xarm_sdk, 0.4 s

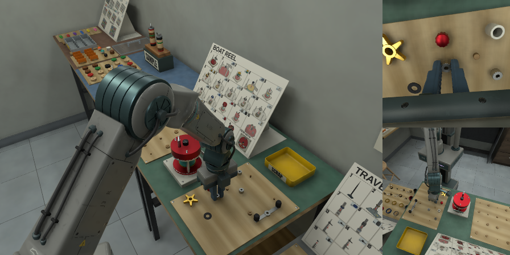R 498 287 16, -1 -1 -100, 99 17 -1, 14. Camera 266 -257 731, 23 76 -61, 94 -33 -5
arm.set_servo_cartesian([497.9, 287.3, 15.5, -179.5, 0.2, 99.7])
arm.set_gripper_position(107)

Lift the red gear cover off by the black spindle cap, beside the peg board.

arm.set_servo_cartesian([498.0, 287.6, 17.0, -179.4, 0.2, 99.8])
arm.set_gripper_position(238)
